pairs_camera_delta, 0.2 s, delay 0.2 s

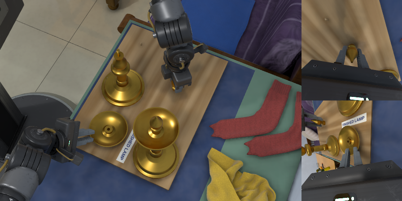R -176 100 1216, 53 -5 85, -19 97 18, 12. L 78 -51 1323, 1 44 90, 32 85 -42, 31. Camera 1983, -1 -45 -90

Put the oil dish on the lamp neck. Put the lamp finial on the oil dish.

R: position x=-4 y=+8 z=+6 rotation rx=+10.3 ry=+1.8 rz=+10.3 | L: position x=+1 y=+0 z=+0 rotation rx=-0.2 ry=+0.2 rz=-0.2 grip=-31
